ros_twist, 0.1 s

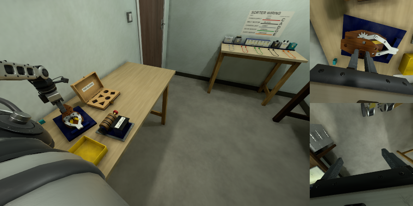R 302 -296 466, 0 0 -100, 0 100 0, 110. L 205 712 94, 0 -1 -100, -9 -100 1, 18. Base. Head 34 42. Camera 109 48 541, 62 42 -66, 57 -82 0

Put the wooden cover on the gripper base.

right_twist: {linear: {x: 0.000, y: 0.000, z: 0.000}, angular: {x: 0.00, y: 0.00, z: 0.00}}
right_gripper: {position: 0.110}
left_twist: {linear: {x: -0.003, y: -0.003, z: -0.050}, angular: {x: 0.00, y: 0.00, z: 0.00}}
left_gripper: {position: 0.000}
cmd_vel: {linear: {x: 0.000, y: 0.000}, angular: {z: 0.00}}
head: {pan: 0.00, tilt: 0.00}
